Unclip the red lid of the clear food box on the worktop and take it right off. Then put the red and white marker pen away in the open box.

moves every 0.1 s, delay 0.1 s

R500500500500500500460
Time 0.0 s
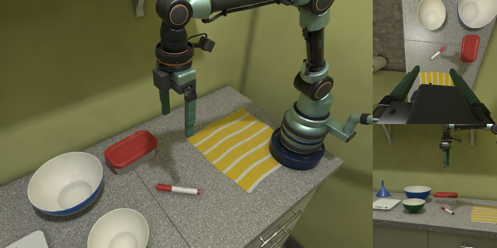C543 R498597355500600500441500581080

R495508505500500500460
R487521512500499500460
R479534519500498500485
R474542524500497500500
R471545526500497500500
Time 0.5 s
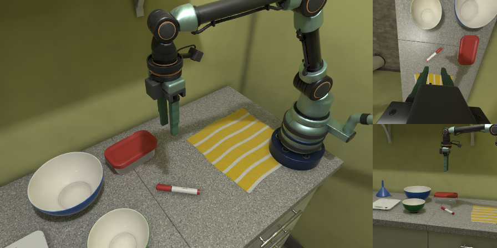C543 R488612364501600500439500579032

R471546527500498501500
R471546527500498501500
R471546527500497501500
R470545526500497501500
R470545526500497501500
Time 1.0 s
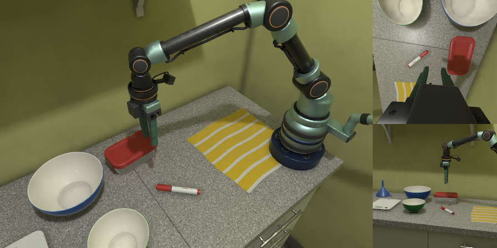C543 R473637378501600500435500576032

R473542524
R477536521500498501500
R484524514
R493510506
R498502501
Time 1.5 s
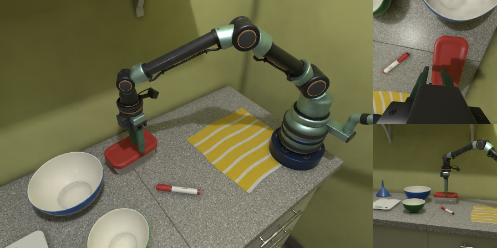C543 R465650386500600500433500575032

hold
hold
R500504498
R500512497
R500516497
R500514499
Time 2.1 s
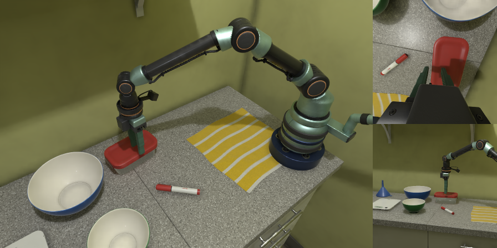C543 R465653385500600500433500575032

R500509500
hold
hold
R499500500500500500468
hold
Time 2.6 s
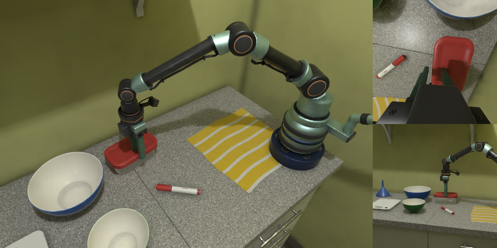C543 R465656385500600500433500575032

R500500500
hold
hold
hold
R498497499500506500500
R496495497500513500500
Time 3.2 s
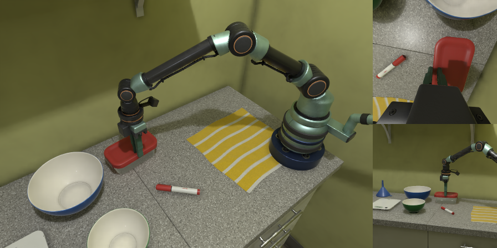C543 R464656385500600500436500577011

R493495495500522500500
R490498494500529500500
R489499495500531500500
R489500497500530501500
R492502498500523501500
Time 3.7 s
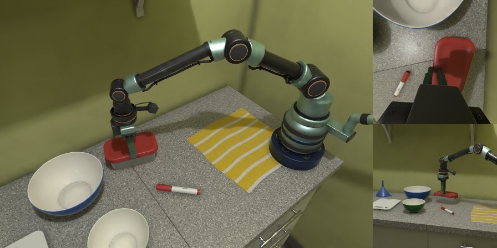C543 R460655382500600500479500598011

R494504499500515500515
R497503499500507500507
R499501500
hold
hold
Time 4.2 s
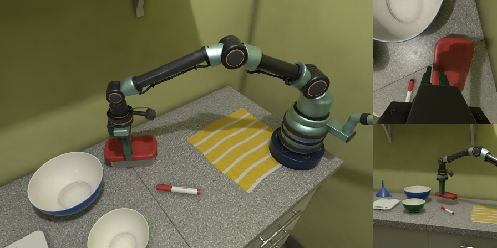C543 R458656382500600500493500600018

hold
R509490504500500501500
R518482509500500502540
R526486514500500504540
R533496517500500505540
R538501518500500505535
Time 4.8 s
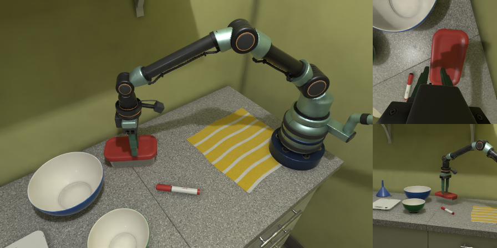C543 R466651386495600499493500600058

R539502518500500504500
R539502519500501504500
R528502514
R513502506
R503501502
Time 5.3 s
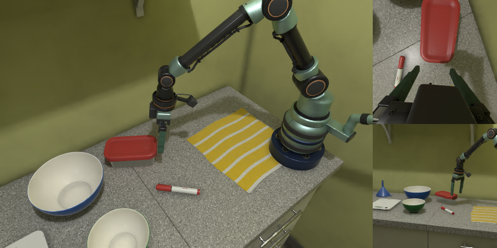C543 R483651394487599499494500600080

hold
R500500500500500500500
hold
hold
R497513500499500509500
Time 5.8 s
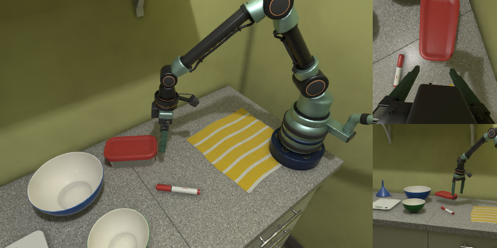C543 R484652394488599499494500600080

R493525500499500519500
R488530500498500525500
R483528499498500527500
R479526499498500527500
R474520498499500523500
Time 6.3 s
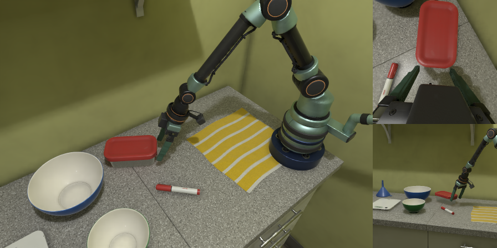C543 R478664394453588497494500600080

R473514498499500517500
R476507498499500509500
R483502499500500503487
R492500500
R498500500
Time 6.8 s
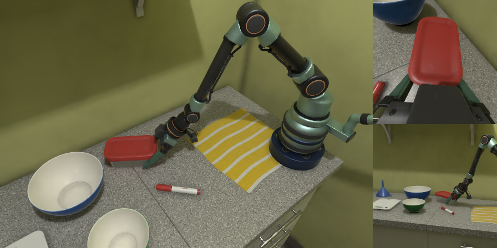C543 R467670393436577496493500600080

hold
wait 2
R500500500500500495500
R501500500501500490500
R502501500501500488500
R502501499501500489514
